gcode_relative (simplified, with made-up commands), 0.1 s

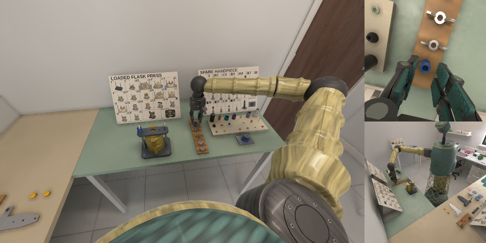R 610 -471 853, 0 0 -100, 43 90 0, 34. Base. Head -33 44. Camera 118 -46 1451, 60 -40 -69, -55 -83 0

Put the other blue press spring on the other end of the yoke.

G91 G1 X-0.4 Y-0.3 Z-8.6
